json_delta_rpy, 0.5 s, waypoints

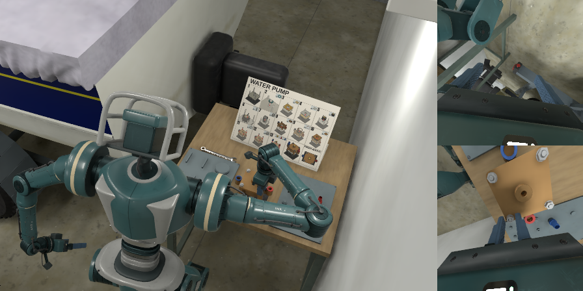R 330 -336 927, 0 0 -100, 97 -25 0, 23. L 83 390 557, 61 -46 -64, 18 87 -46, 110. Base. Camera -761 -391 2283, 67 15 -72, 27 -96 6

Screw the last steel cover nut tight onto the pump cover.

{"right": {"position": {"x": 0.0, "y": 0.0, "z": -0.3}, "rotation": {"roll": 0.4, "pitch": 0.1, "yaw": 69.1}}, "left": {"position": {"x": 0.0, "y": -0.1, "z": 0.0}}}
